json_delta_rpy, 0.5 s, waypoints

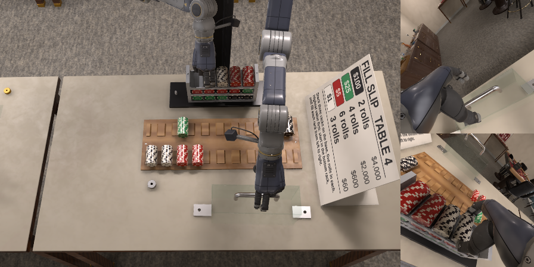R 274 -15 139, 0 0 -100, 100 1 0, 60, tips 15 10 125, 24 85 125, 7 85 125, -10 42 56, -22 41 51. L 726 124 243, 0 0 -100, -100 2 0, 82, tips 15 2 124, 23 -95 125, 7 -95 125, -10 -40 65, -21 -39 59. Base. Camera 1061 -5 1303, -43 -3 -90, -1 100 -3

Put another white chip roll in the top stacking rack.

{"right": {"position": {"x": -0.9, "y": 0.0, "z": -5.1}, "grip": 0.47, "thumb": {"thumb_x": 1.3, "thumb_y": 24.7, "thumb_z": -3.1}, "index": {"index_x": -0.9, "index_y": -11.6, "index_z": -0.9}, "middle": {"middle_x": -0.3, "middle_y": -11.5, "middle_z": -2.0}, "ring": {"ring_x": 0.2, "ring_y": -0.1, "ring_z": -0.1}, "little": {"little_x": 0.6, "little_y": -0.5, "little_z": 0.5}}, "left": {"position": {"x": -0.1, "y": -0.1, "z": 0.2}, "thumb": {"thumb_x": 0.1, "thumb_y": -0.5, "thumb_z": 0.0}, "index": {"index_x": 0.0, "index_y": -0.2, "index_z": 0.0}, "middle": {"middle_x": -0.1, "middle_y": 0.1, "middle_z": -0.1}, "ring": {"ring_x": 0.0, "ring_y": -0.1, "ring_z": -0.2}, "little": {"little_x": 0.2, "little_y": -0.1, "little_z": -0.7}}, "base": {"forward": -0.2, "left": 0.0, "turn_left": 0.0}}
